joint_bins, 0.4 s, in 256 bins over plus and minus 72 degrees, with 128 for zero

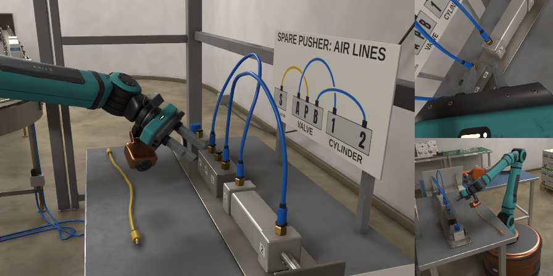R joints -42 -26 131 -60 56 -69, 482 160 128, 80 -25 -55, -49 -80 -35, 35. Camera 467 -728 452, 4 95 -31, 100 -5 1

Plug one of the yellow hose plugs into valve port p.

126 128 130 123 147 197 89
